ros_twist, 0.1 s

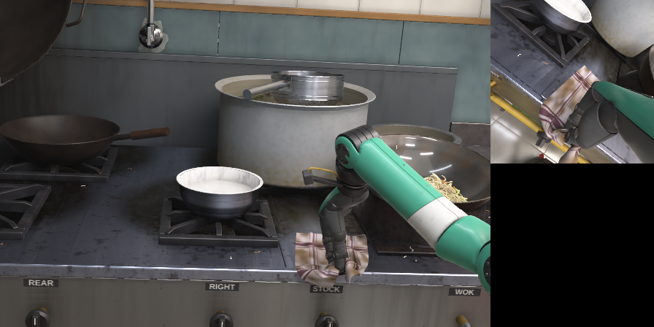R 455 -107 839, -25 10 -96, 72 -65 -25, 0, tips 21 45 155, 30 63 155, 6 60 155. Camera -270 1067 1442, 62 -73 -29, -75 -66 6

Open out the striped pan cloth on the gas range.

twist: {linear: {x: 0.000, y: 0.000, z: 0.000}, angular: {x: 0.00, y: 0.00, z: 0.00}}
gripper: {position: 0.000}
thumb: {thumb_x: 0.000, thumb_y: 0.000, thumb_z: 0.000}
index: {index_x: 0.000, index_y: 0.000, index_z: 0.000}
middle: {middle_x: 0.000, middle_y: 0.000, middle_z: 0.000}
